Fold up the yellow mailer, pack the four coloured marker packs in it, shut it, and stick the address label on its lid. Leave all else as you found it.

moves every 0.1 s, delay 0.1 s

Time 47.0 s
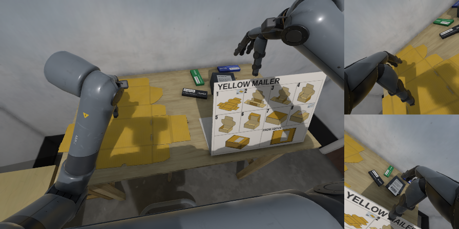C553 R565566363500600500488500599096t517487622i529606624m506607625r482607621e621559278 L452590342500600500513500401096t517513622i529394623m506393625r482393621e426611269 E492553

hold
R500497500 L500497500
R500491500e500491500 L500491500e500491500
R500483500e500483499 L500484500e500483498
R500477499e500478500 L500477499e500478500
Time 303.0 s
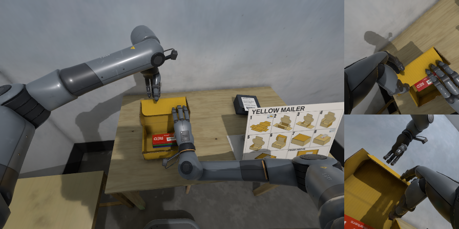C548 R507622357490546588496411546096t517487622i528600625m506607624r482607621e595592287 L485595370505588453509453412042t517482623i526424625m506424625r485424621e415553312 E498549

hold
Ri499494501
Ri499494501
hold
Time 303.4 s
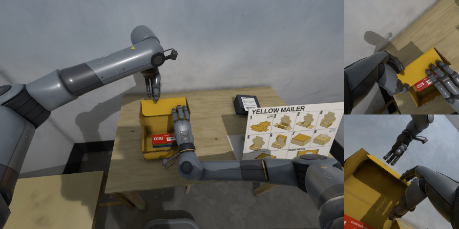C548 R507622357490546588496411546096t517487622i528598625m506607624r482607621e595592287 L485595370505588453509453412042t517482623i526424625m506424625r485424621e415553312 E498549

Ri499494501
Ri499494502
hold
hold
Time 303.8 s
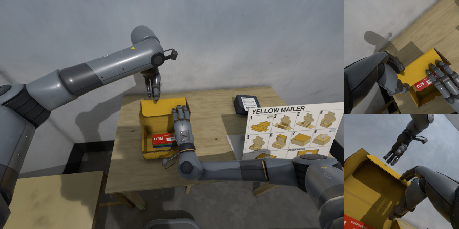C548 R507622357490546588496411546096t517487622i528596626m506607624r482607621e595592287 L485595370505588453509453412042t517482623i526424625m506424625r485424621e415553312 E498549

hold
Ri500497500
hold
Ri500499500
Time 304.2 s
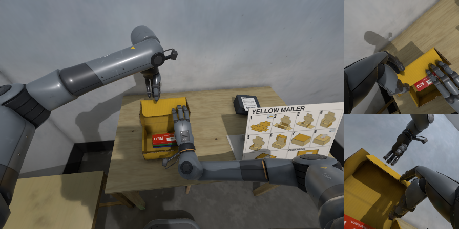C548 R507622357490546588496411546096t517487622i528595626m506607624r482607621e595592287 L485595370505588453509453412042t517482623i526424625m506424625r485424621e415553312 E498549

Ri500498500
R500501500i500499500
Ri500497501
Ri500496501
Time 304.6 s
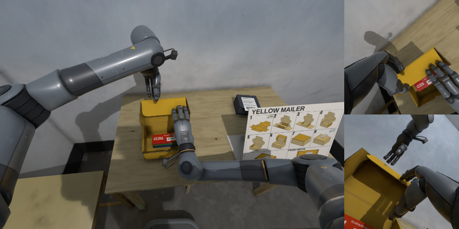C548 R507622357491546588496411546096t517487622i528597626m506607624r482607621e595592287 L485595370505588453509453412042t517482623i526424625m506424625r485424621e415553312 E498549

Ri500496501
Ri500498500
hold
hold
Ri500496501
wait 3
Ri500497501
hold
Ri500498500
hold
